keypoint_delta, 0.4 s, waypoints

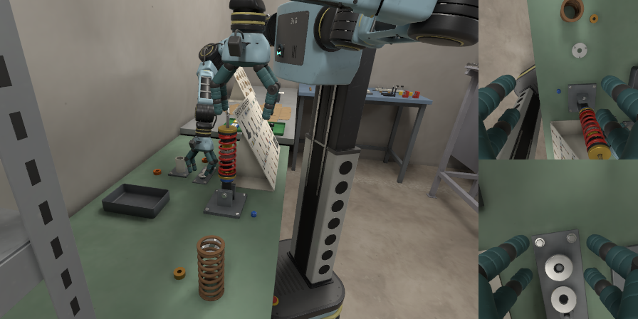R -137 462 936, -7 98 -20, -94 0 34, 52, tips 19 -34 131, 19 34 131, -19 34 131, -19 -34 131. L 14 118 517, 0 100 0, -96 0 26, 77, tips 19 47 131, 19 -47 131, -19 -47 131, -19 47 131. Base. Camera 511, 1 40 92, 100 -3 0

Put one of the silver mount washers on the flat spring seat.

R500523501504499499496499502t500500500i500500500m500500500r500500500 L500500500504500499496500501t500500500i500500500m500500500r500500500 B500500500
